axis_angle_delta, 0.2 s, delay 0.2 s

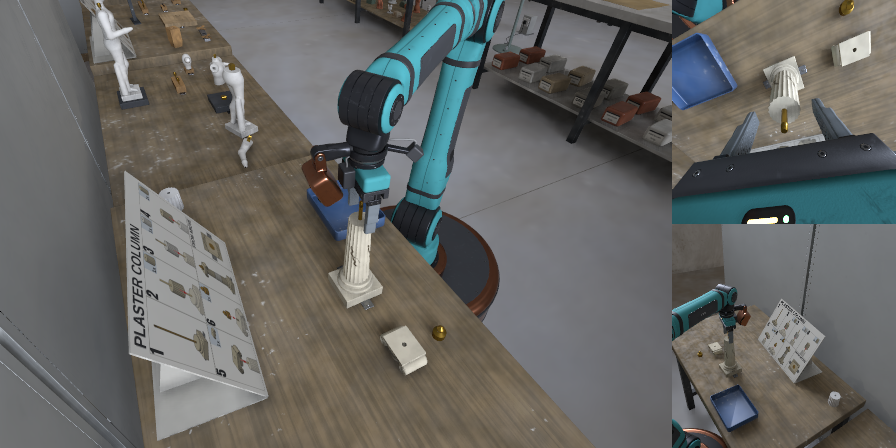R 470 94 228, 0 0 -100, 46 89 0, 75. Camera 913 439 717, -54 -50 -68, -69 72 2

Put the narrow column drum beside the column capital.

position: 0.0 0.0 -0.6; rotation: 0.06 -0.16 -0.99 0.3
